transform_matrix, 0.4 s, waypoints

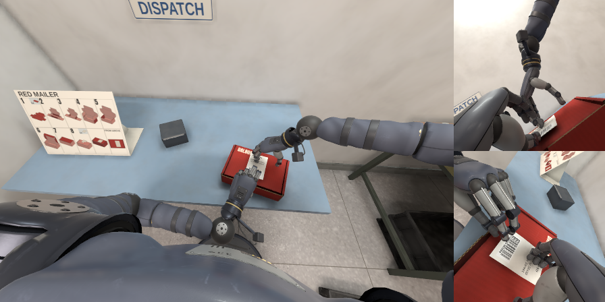R 472 -67 900, -6 -13 -99, 11 99 -13, 65, tips 15 7 124, 21 87 125, 4 87 125, -12 88 122, -28 90 109. L 388 -21 915, 80 -18 -57, -55 17 -82, 22, tips 15 -29 125, 23 -65 125, 6 -65 125, -10 -40 66, -22 -39 60. Base. Camera 118 17 1438, 56 14 -82, 24 -97 0
right matrix: -0.992 0.108 -0.060 0.472 0.115 0.985 -0.127 -0.067 0.045 -0.133 -0.990 0.900; gripper: 0.065; thumb: 0.015 0.007 0.124; index: 0.021 0.087 0.125; middle: 0.004 0.087 0.125; ring: -0.012 0.088 0.122; little: -0.028 0.090 0.109
left matrix: -0.241 -0.551 0.799 0.388 -0.970 0.170 -0.175 -0.021 -0.039 -0.817 -0.575 0.915; gripper: 0.022; thumb: 0.015 -0.029 0.125; index: 0.023 -0.065 0.125; middle: 0.006 -0.065 0.125; ring: -0.010 -0.040 0.066; little: -0.022 -0.039 0.060
base: 0.000 0.000 0.000

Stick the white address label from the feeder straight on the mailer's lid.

right matrix: -0.992 0.105 -0.074 0.472 0.115 0.982 -0.147 -0.068 0.058 -0.154 -0.986 0.893; gripper: 0.070; thumb: 0.015 0.006 0.124; middle: 0.004 0.096 0.127; ring: -0.012 0.087 0.122
left matrix: -0.231 -0.623 0.747 0.392 -0.973 0.152 -0.175 -0.022 -0.005 -0.767 -0.641 0.922; gripper: 0.005; thumb: 0.015 -0.039 0.125; index: 0.023 -0.057 0.125; middle: 0.006 -0.056 0.125; little: -0.021 -0.039 0.060
